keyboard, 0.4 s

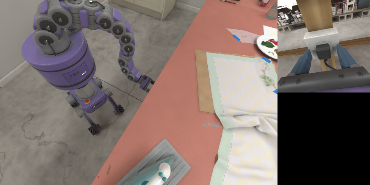R 144 876 502, 83 30 -47, -50 0 -87, 68. Base. Camera 1499, 1 88 48, 100 -1 0

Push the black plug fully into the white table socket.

> a26 r6 w16 z26
